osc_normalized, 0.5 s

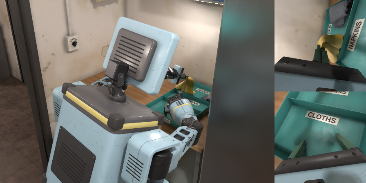R 642 172 20, 50 39 -78, 62 -79 0, 100. L 856 284 159, 90 -9 -43, -43 5 -90, 2. Base. Camera -509 -783 969, 59 66 -47, 75 -66 0

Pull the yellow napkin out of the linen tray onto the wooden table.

[0.000, 0.000, 0.000, 0.000, 0.000, 0.000, -0.82, -0.006, 0.008, 0.092, 0.000, 0.000, 0.000, 1.00, 0.000, 0.000, 0.000]
